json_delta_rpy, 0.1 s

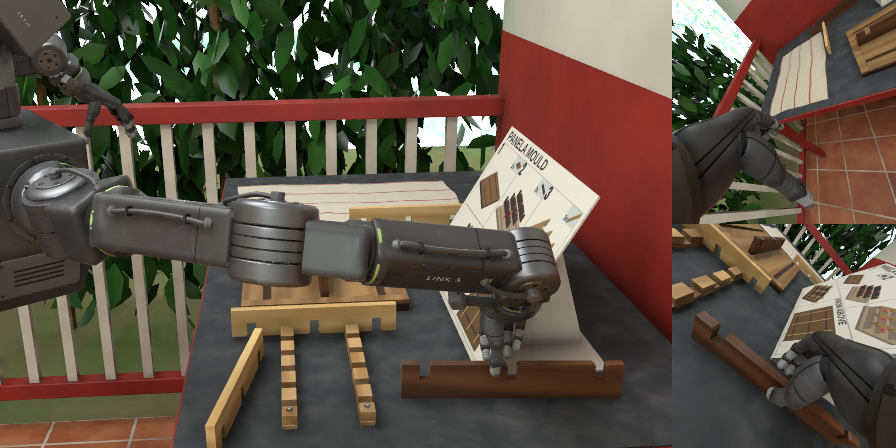R 500 -545 857, 0 -1 -100, 61 80 -1, 28, tips 13 19 105, 17 59 106, 3 60 106, -11 60 102, -23 61 92. L 360 407 1007, 0 0 -100, -100 0 0, 81, tips 13 10 103, 18 -89 104, 3 -89 105, -11 -90 102, -24 -88 86. Base. Camera -231 -1192 1392, 56 76 -34, 80 -59 -1

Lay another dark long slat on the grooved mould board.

{"right": {"position": {"x": 0.4, "y": 0.5, "z": -3.2}}}
